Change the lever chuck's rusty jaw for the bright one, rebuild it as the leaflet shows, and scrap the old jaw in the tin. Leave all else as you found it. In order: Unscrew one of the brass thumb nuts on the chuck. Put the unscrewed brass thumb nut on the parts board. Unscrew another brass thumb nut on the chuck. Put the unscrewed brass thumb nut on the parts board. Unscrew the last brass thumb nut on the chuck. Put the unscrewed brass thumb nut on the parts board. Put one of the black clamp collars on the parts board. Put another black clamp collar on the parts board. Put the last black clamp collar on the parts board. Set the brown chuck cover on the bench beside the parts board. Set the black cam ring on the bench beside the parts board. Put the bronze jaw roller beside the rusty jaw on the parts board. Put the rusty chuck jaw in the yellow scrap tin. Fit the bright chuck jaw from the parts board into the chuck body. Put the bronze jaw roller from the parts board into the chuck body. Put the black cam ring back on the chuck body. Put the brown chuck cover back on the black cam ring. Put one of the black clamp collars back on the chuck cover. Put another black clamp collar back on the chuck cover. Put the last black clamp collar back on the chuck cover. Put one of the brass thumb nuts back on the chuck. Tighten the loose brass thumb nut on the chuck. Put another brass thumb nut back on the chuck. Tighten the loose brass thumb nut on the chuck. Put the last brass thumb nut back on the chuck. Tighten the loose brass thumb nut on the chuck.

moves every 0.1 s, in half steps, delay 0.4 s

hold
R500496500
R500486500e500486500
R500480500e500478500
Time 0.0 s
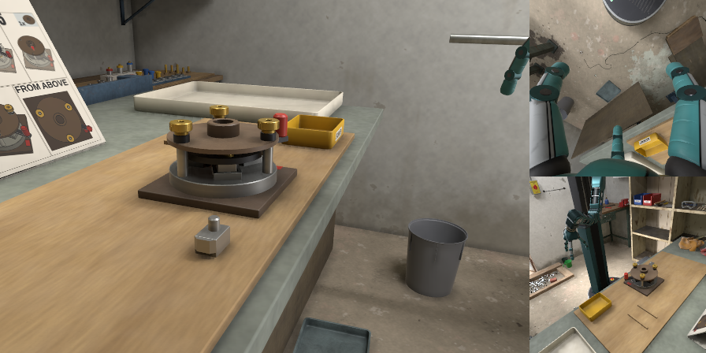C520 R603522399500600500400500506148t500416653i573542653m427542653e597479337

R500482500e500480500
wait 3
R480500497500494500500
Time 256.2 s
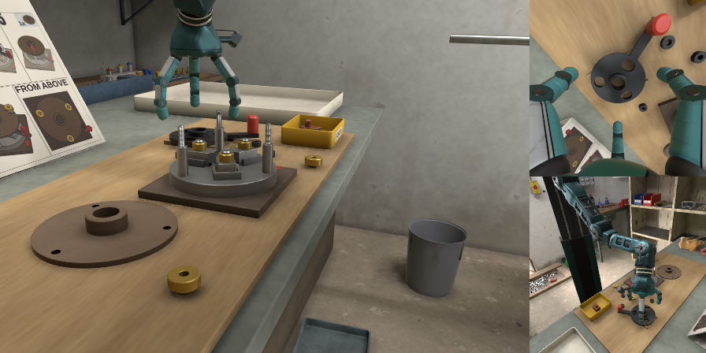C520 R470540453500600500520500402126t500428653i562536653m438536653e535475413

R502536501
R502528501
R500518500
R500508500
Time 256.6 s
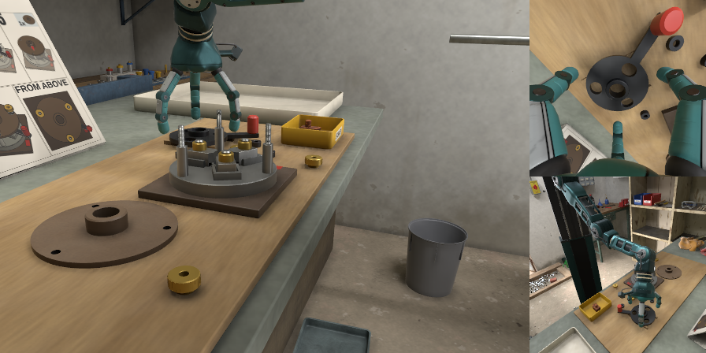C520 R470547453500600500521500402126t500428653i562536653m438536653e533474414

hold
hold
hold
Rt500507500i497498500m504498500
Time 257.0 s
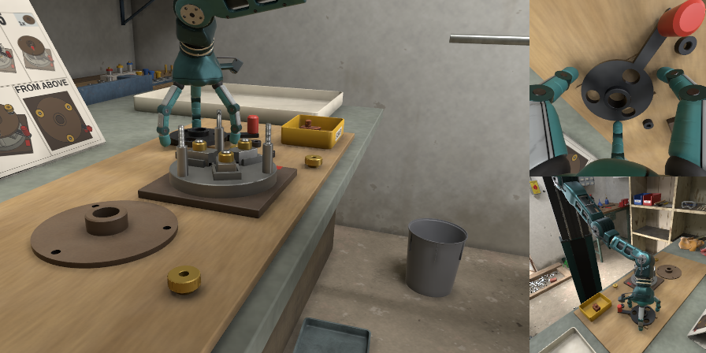C520 R470552453500600500520500402126t500428653i562536653m438536653e532472414

hold
Rt500505500i497498500m504498500
Ri496498500m504498500
Rm504498500
Rt500501500i496498500m504498500
Rt500502500i496498500m504498500
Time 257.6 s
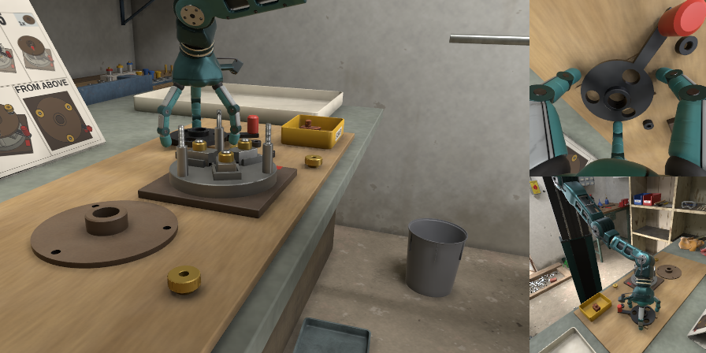C520 R470552453500600500520500402116t500435653i559534653m442533653e532472414

Rt500503500i496498500m504498500
Rt500503500i496498500m499500500
Rt500503500i496498500
Rt500504500i494497500m507496500
Rt500513500i482490499m520489499
Rt500522499i471484496m530482496
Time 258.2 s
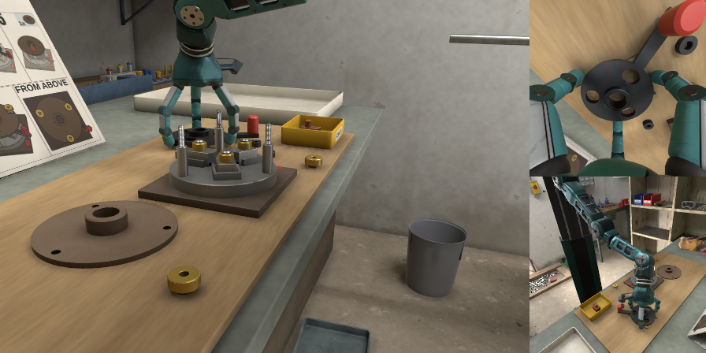C520 R470552453500600500520500402106t500438653i552530653m446531652e532472414

Rt500524498i469482495m531482495
Ri470483495
R499500502
hold
R499494502
R499488502
R499478502
R497468500
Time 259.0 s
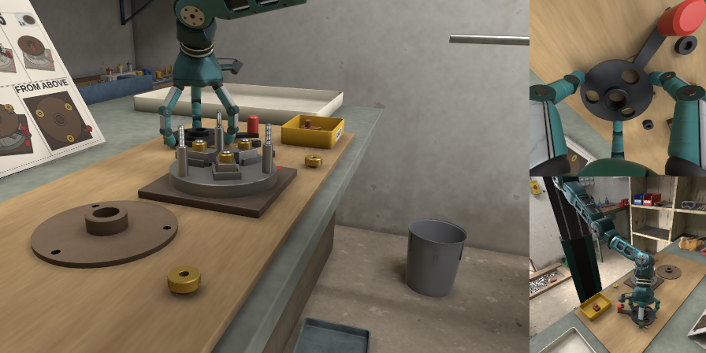C520 R470552453500600500520500402103t500439652i551529653m448530652e532472414

R500456500
R504440495
R506424485500498500500
R510416470498494499500
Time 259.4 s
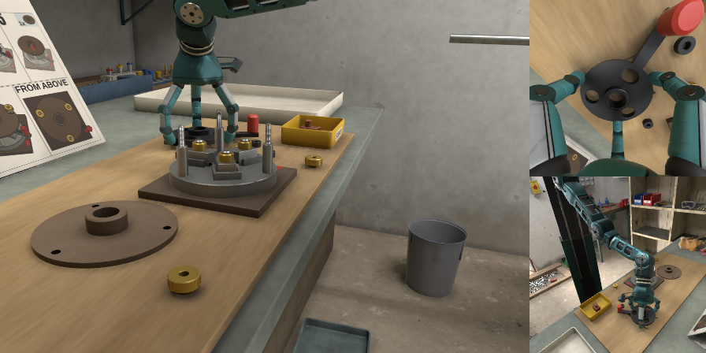C520 R470549454500600500520500402103t500439653i551529653m448530652e534474414

R516420449500486497500
R522432428501482498500i472482495m530482495
R528450406501478498500i472482495m530482496
R530462395500476500500i472482495m530482496
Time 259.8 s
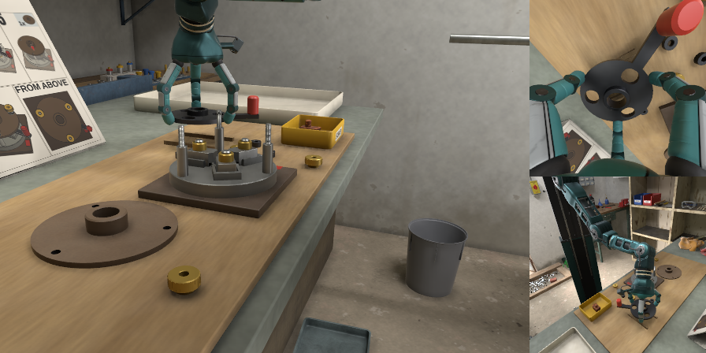C520 R471538452499600500521500402103t500439653i551529653m448530652e538479411

R532474389498474499500i472482495m530482495
R530484390498474499500i472482495m530481495
R530492395500474497500i472482495m530481495
R528498401500474497500i472482495m530481496
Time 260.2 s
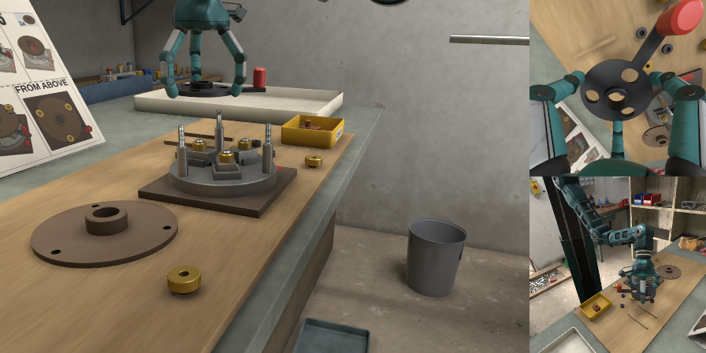C520 R475526436500600501534501406103t500439653i551529653m448530652e545486403

R525502411500478497500i472482495m530481496
R522504421498482499500i472482495m530481495
R518506436500486500500i472481495m530481495
R515508451500488500500i472481495m530481495
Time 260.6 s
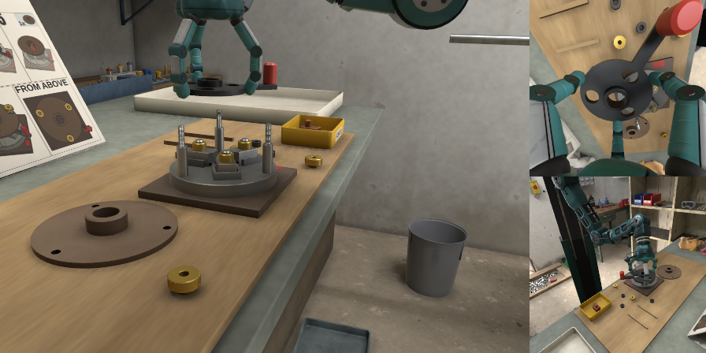C520 R481524415500600500550501414103t500439653i551529653m448530652e552492394

R509508469500490500500i473481495m530481495
R506508482i473481495m530481496
R503504492i473481495m530481496
R502500497i473481495m530481495
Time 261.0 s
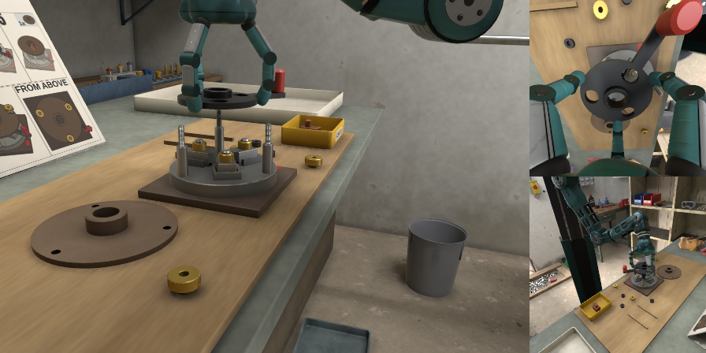C520 R486526400500600500561501421103t500439653i550529653m448530652e557495389

Ri473481495m530481495
R503496500501500498500i473481495m529480495
Ri473481495m529480495
R500494500i473481495m529480495
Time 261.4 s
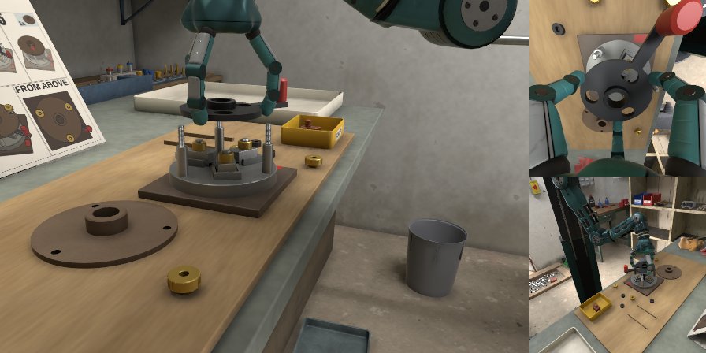C520 R486528396500600500563500423103t500439653i550529653m448530652e559495388

Ri473481495m529480496
Ri473481495m529480496
R502496501i473480495m529480495
R503498500i473480495m529480495
R504502501i473480495m529480495
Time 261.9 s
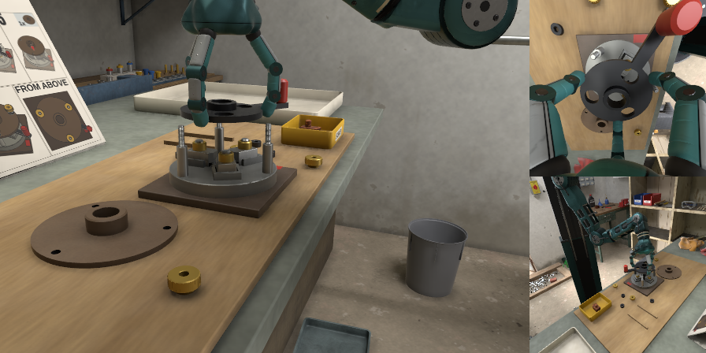C520 R487528396500600500563500423103t500439653i550529653m448530652e559495388

R504504501i473480495m529480496
R503506500i473480495m529480496
R503506500i473480495m529480495
R503506500i474480495m529480495
R502506501i474480495m529479495
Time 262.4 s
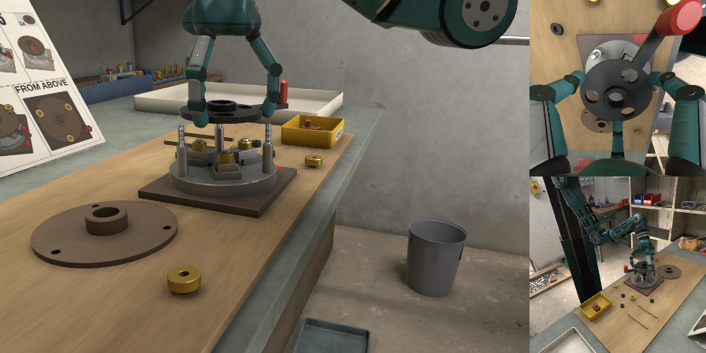C520 R487529396500600500563500423103t500439653i550529653m448530652e559495388

R500508500i474480495m529479496
R500508500i474480495m529479496
R500506500i474479495m529479495
R501506498i474479495m529479495
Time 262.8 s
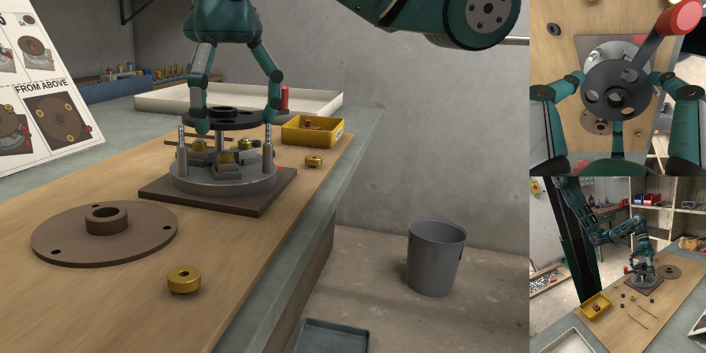C520 R487531396500600500563500423103t500439653i550529653m448530652e560496388

R503508500i474479495m529479495
R503508500i474479495m529479495
R502506501i474479495m529479495
R502506501i474479495m529479495
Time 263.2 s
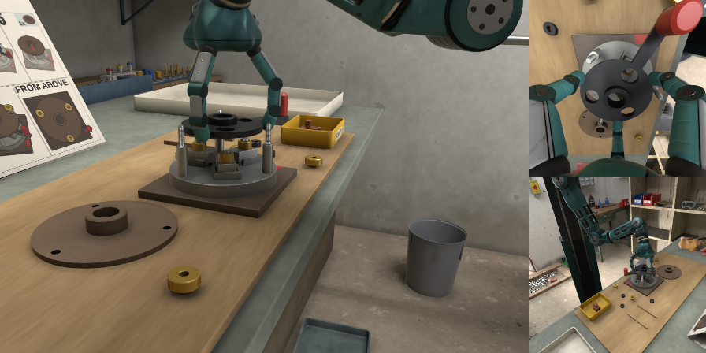C520 R487533396500600500563500423103t500439653i550529653m448530652e561496388

R502506501i474479495m529479495
R500506500i474479495m528479496
R500506500i474479495m528479496
R503508500i474479495m528479496
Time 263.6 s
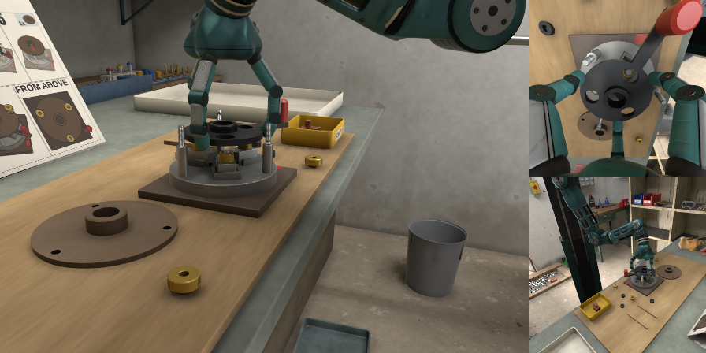C520 R487536396500600500563500423103t500439653i550529653m448530652e562496388

R503508500i474479495m528479496
R502506501i474479495m528479496
R500506500500498500500i474479495m528479496
R500506500t500524498i474479495m528479496
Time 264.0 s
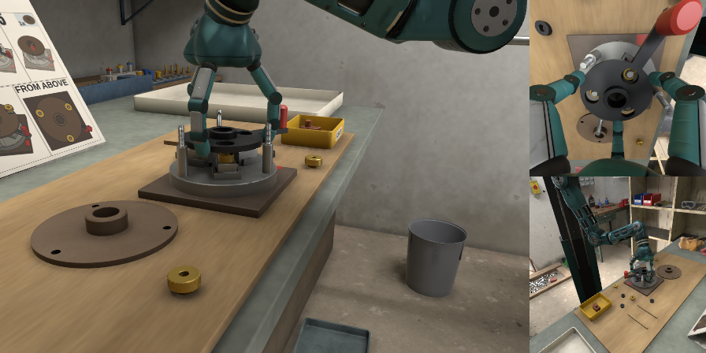C520 R487538396500600500563500423103t500439653i550529653m448530652e562497388

R501506498i475479495m528479496
Ri475479495m528479496
Ri475479495m528479496
Ri475479495m528479496
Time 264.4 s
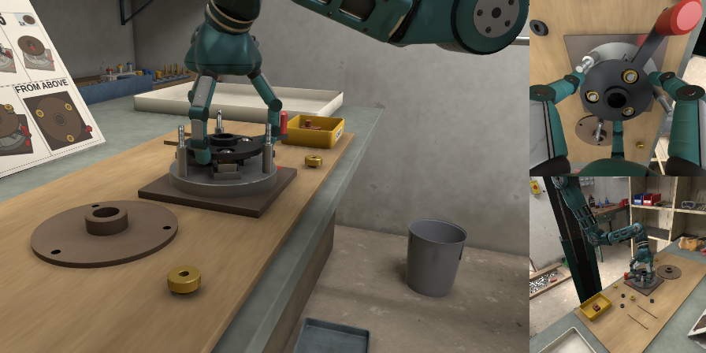C520 R487541396500600500564500423103t500439653i550529653m448530652e563497389

Ri475479495m528478496
R500496500i475479495m528478496
Ri475479495m528478496
R500496500500500500500i475479495m528478496
Rt500525498i475479495m528478496
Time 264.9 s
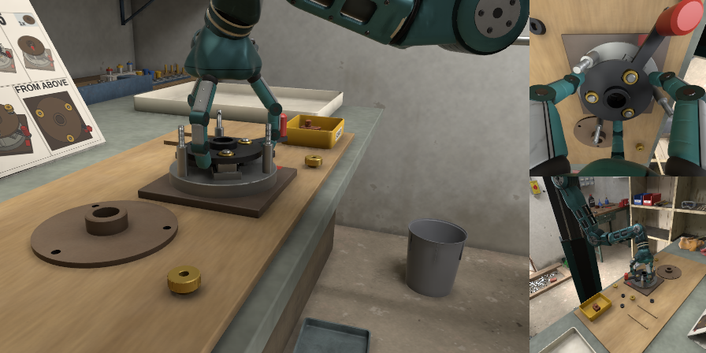C520 R487541396500600500564500423103t500439653i550529653m447530652e563497388

Ri475479495m528478496
Ri475479495m527478496
Ri475479495m527478496
Ri475479495m527478496
Rt500524498i475481496m527481496
R500500500t500511500i489490499m513490500
R500502500t500499500i500500501m500500501
Ri501500500m499500500
Rt500499500i501501500m499501500
Rt500499500i501501500m499501500
Rt500497500i502501500m498501500
Rt500491500i509505500m493504500
Rt500493500
Rt500496500i506503500m496502500
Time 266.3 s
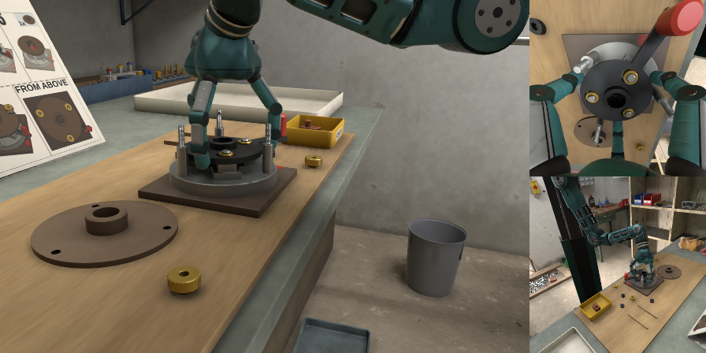C520 R487541396500600500564500423109t500436652i553530653m445532653e563497388

hold
Rt500501500
hold
hold
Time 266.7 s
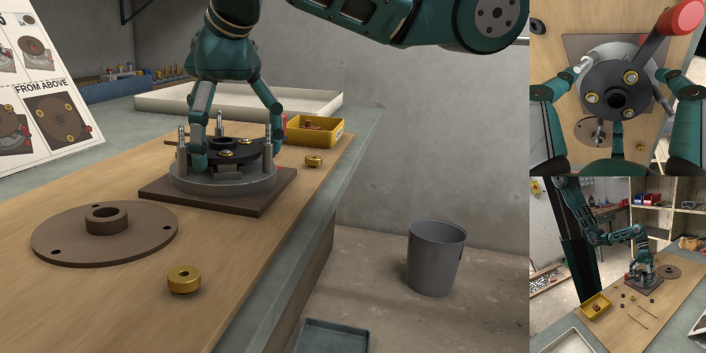C520 R487541396500600500564500423125t500429653i561535653m439535653e563497388

hold
R500490500
R500480500
R500464500
R503450500
R501446498
R498452499
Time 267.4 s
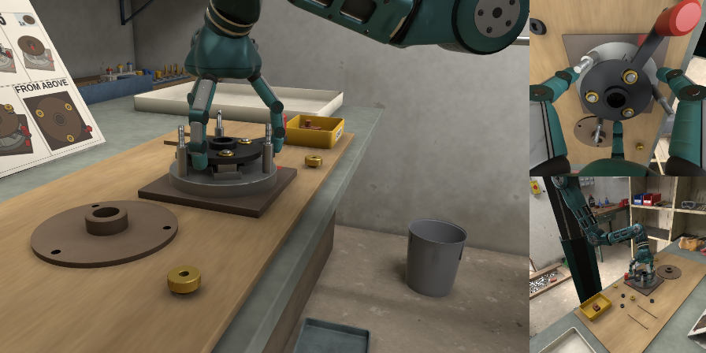C520 R487539396500600500564500423124t500430653i561535653m439535653e562497388

R497466500
hold
hold
hold
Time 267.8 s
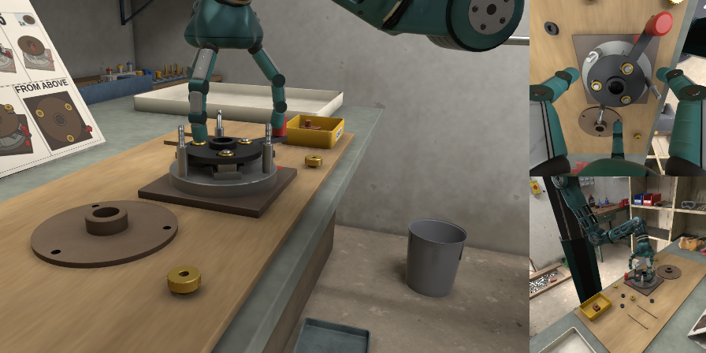C520 R487530396500600500564500423124t500430653i561535653m439535653e560496388

R500498497
R496490492500498500500t500506500i496498500m505497500
R489480484500494500500t500512500i491495500m509495500
R474478468500488500500i491495500m510494500
R460482450500484500500t500507500i491495500m510494500
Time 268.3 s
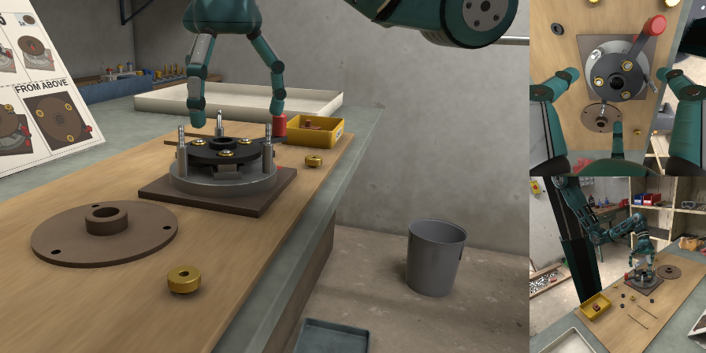C520 R487528396500600500564500423124t500430653i561535653m439535653e559495388

R449488434500478500500t500504500i491495500m510494500
R441494425500474500500t500504500i490495500m510494500
R438500420499472502500t500505500i490494500m510494498
R438504420499472502500t500507500i490494496m510494493
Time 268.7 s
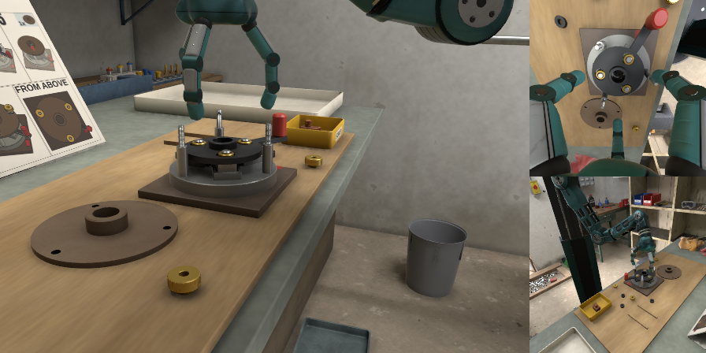C520 R484524391500600500568500427103t500441653i553531653m448530653e554493386

R440514424499472502500t500508500i490494491m510494489
R442526428499474502500t500511496i490494486m505497493
R450542440499480502500t500512491i496498493m504498493
R462554454499484502500t500511488i497498494m503498495
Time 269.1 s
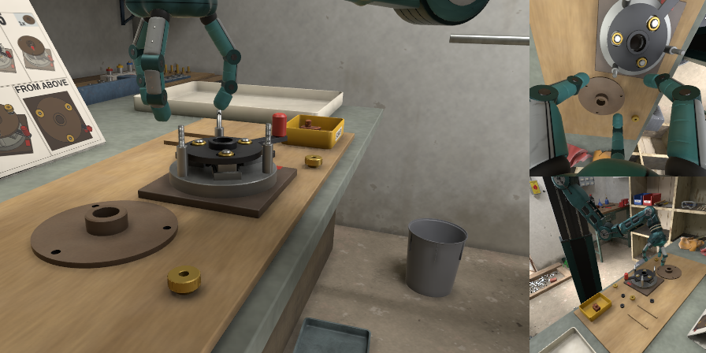C520 R472523376500600500580500440081t500446653i541524653m461523652e545486379

R476562469499488502500t500505494
R484562481t500503495
R493556492499498502500t500502497
R497548498499498502500t500503500i497498499m502499499
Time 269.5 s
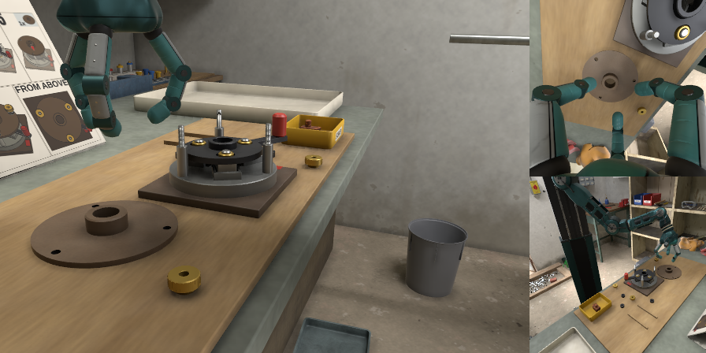C520 R460530362501600501589500455057t500461646i531518641m469518641e538479373

R500536500t500505501i492495496m508495496
R500522500t500500499i501500500m499500500
R500512500
Rt500498498
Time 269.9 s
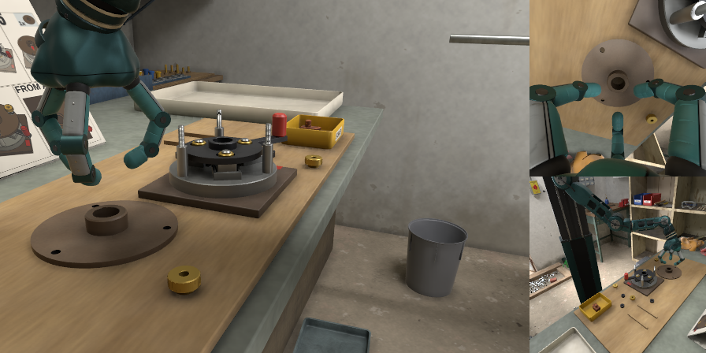C520 R458541358501600500591499459050t500466639i529517638m471516638e536477372

hold
hold
hold
R502510501
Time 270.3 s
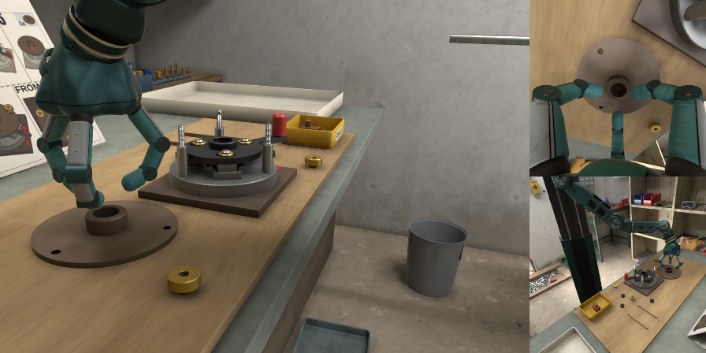C520 R458546358500600500591500459048t500467639i528516638m472516638e535476372

R502522501
R502532501
R500534503
R500528503
R502520501
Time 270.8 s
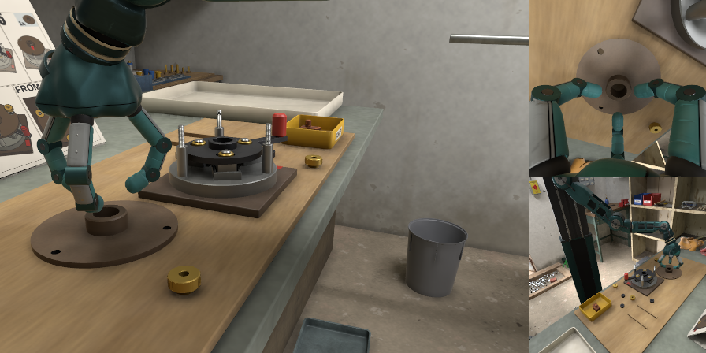C520 R458547358500600500591500459050t500466638i529517638m471517638e535476372

R500510500
hold
hold
hold
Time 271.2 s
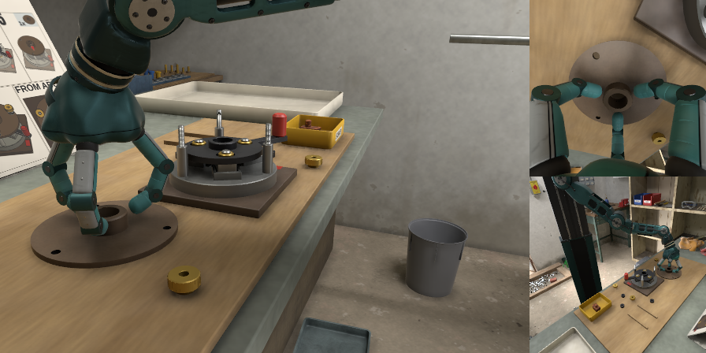C520 R458553359500600500591500459050t500466638i529517638m471517638e533474371

Rt500506498i496497498m504498498
hold
Ri496498499m504498499
Rt500498501i496497500m505497500
Rt500496501i496498500m501500500
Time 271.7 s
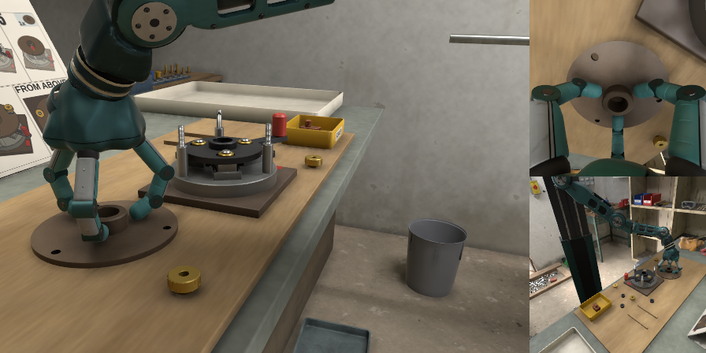C520 R458554359500600500591500459050t500467638i529517638m471517638e533474371

Rt500499500i497498498m503498498
Rt500506497i491495494m510494494
Rt500512494i485491489m516491489
Rt500511494i484491489m517490489
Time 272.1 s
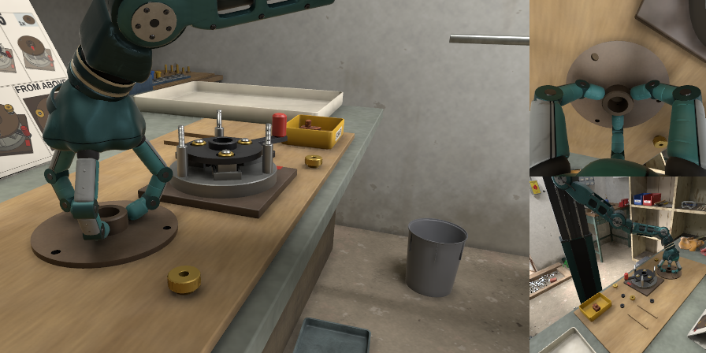C520 R458554359500600500591500459042t500469637i524514637m475514637e533474371

Rt500510495
Rt500509496m516491490
hold
hold
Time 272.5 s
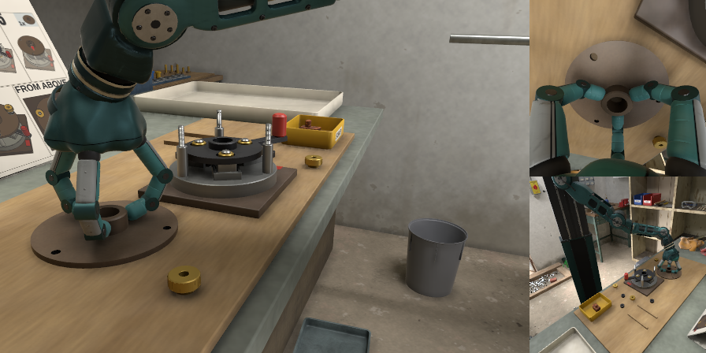C520 R458555359500600500591500459038t500472636i523513635m476514636e533474371

R498492499
R500486500
R499476502
R499466502
R500456500
R503442500
R504424505500502500500
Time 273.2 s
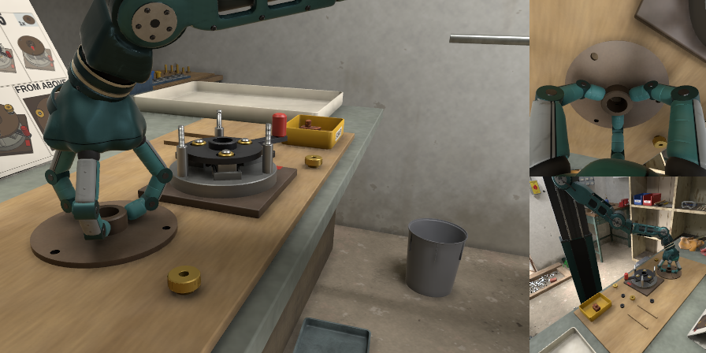C520 R458554359500600500591500459038t500472636i523513635m477513636e534475372

R509412512500504500500
R522412524500506500500
R532416534500510500500
R543432550500514500500
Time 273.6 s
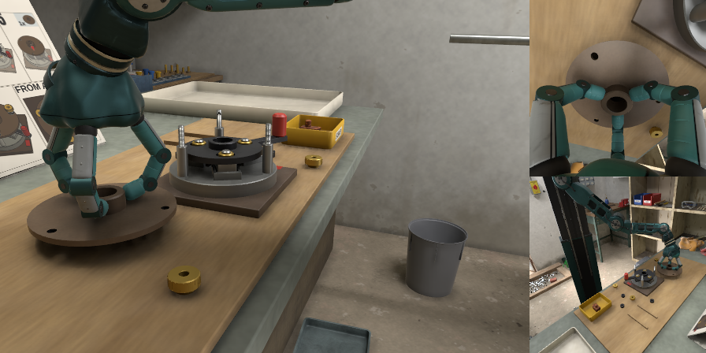C520 R458545359500600500591500459038t500472636i523513635m477513636e537478373

R549446562500516500500
R559464575501520498500
R561478581501522498500
R562492580501522498500
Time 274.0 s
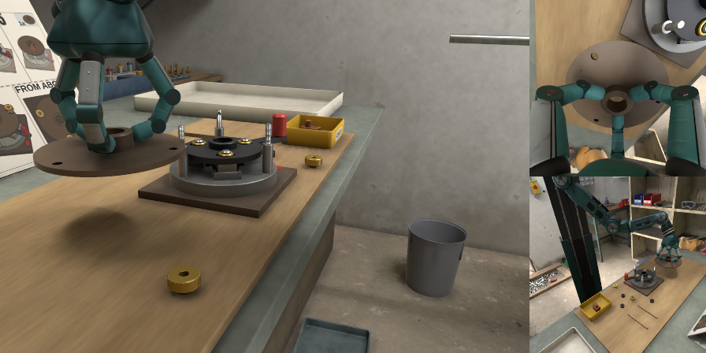C520 R462529364500600500589500454038t500472636i523513635m477513636e542483376

R557498573501520498500
R552502564501518498500
R543504555500516500500i485492490m516492489
R536508545500512500500
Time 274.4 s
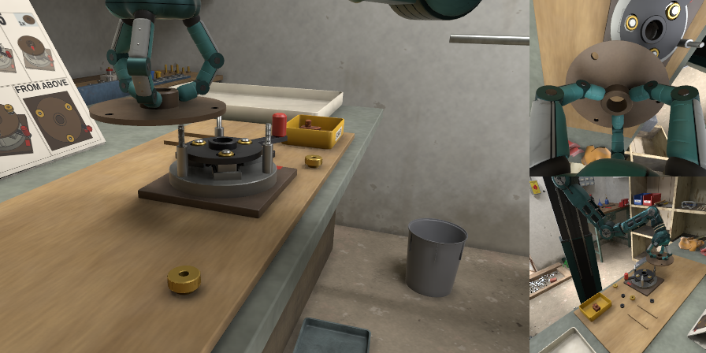C520 R474523379500600500582500442038t500472636i523513635m477513636e550490383

R527508533500508500500
R517510520501506498500
R510508510
R505506504
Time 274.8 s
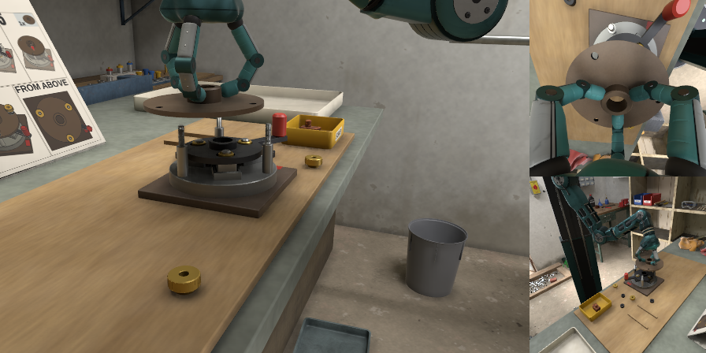C520 R484525393500600500573500432038t500472637i523513635m477513636e557495387

R502500501t500510494i485492491m516492489
Ri485492491m517492489
Ri485492491m517492489
Ri485492490m517492489
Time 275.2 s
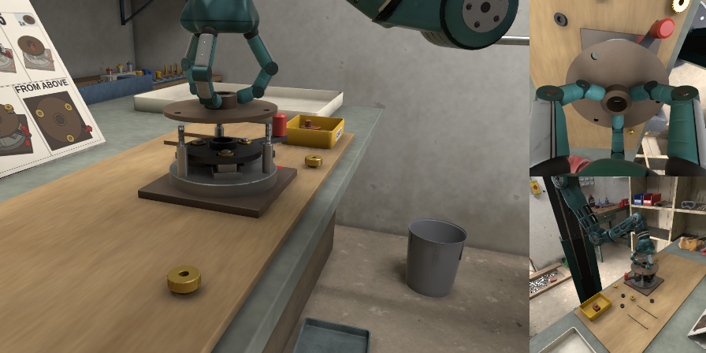C520 R487528396501600500572500430038t500472637i523513635m477513636e560496389

Ri485492490m517492489
Ri485492490m517492489
Ri485492490m517492489
Ri485492490m517492489
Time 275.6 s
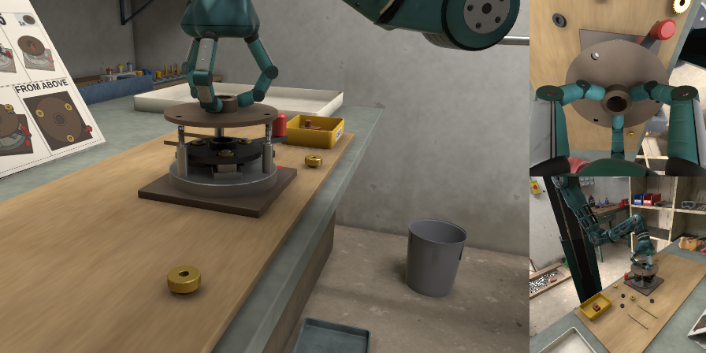C520 R486529396501600500572500430038t500472636i523513636m477513636e560496389

Ri485492490m517492489
Ri484492490m517492489
R503492500i484492490m517492489
Ri484492490m517492489
Ri485492490m517492489
Ri484492490m517492489
Ri484492490m517492489
R503494500i484492490m517492489
R504498501499498502500i484492490m517492489
R504502501499496502500i484492490m517492489
R504504501i484493490m517492489
R503504500i484493490m517492489
R503504500502500501500i484493490m517492489
R500504500i484493490m517493489
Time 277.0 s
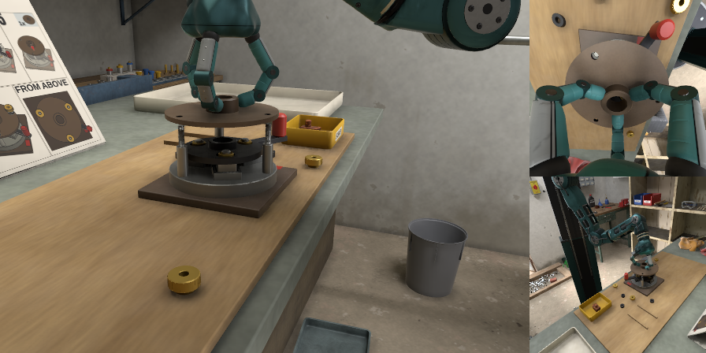C520 R487529396500600499573499431038t500472636i523513636m477513636e561496389

R500506500i484493490m517493489
R502506501i484493490m517493489
R502504501i484493490m517493489
R502504501i484493490m517493489
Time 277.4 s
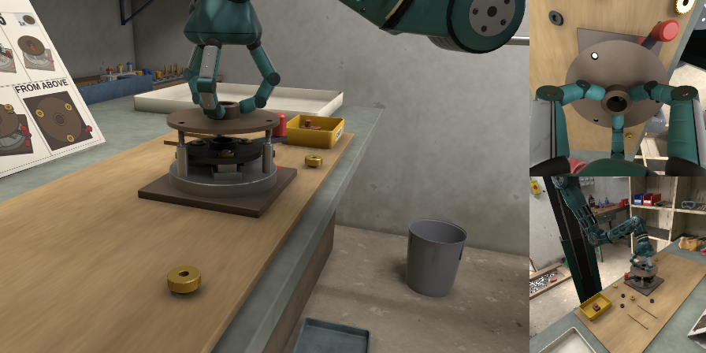C520 R487531396500600500573500432038t500472636i523513636m477513636e562497389

R501504498i484493490m517493489
R503504500i484493490m517493489
R501502498i484493490m517493489
R502504501i484493490m517493489
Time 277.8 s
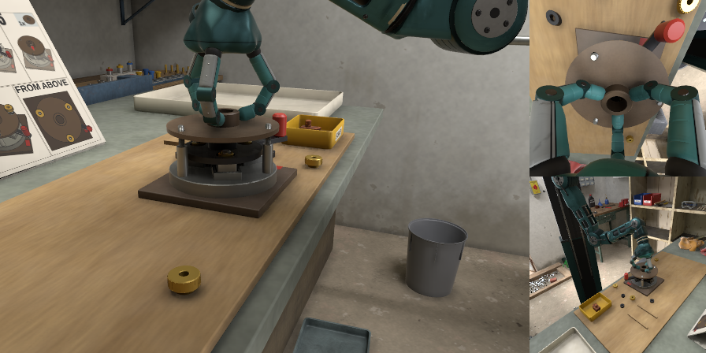C520 R487534396500600500573500431038t500472636i523513636m477513636e563497389

R502504501i484493490m517493489
R502502501i484493491m517493489
Ri484493490m517493489
Ri484493490m517493489
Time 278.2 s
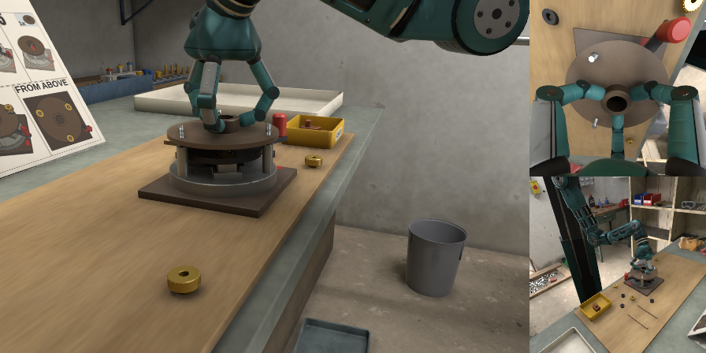C520 R487536396500600500573500432038t500472636i523513636m477513636e563497389

Ri484493490m517493489
Ri484493490m517493489
R501502498t500505497i492496496m509496495
Rt500500501i499500500m501500500
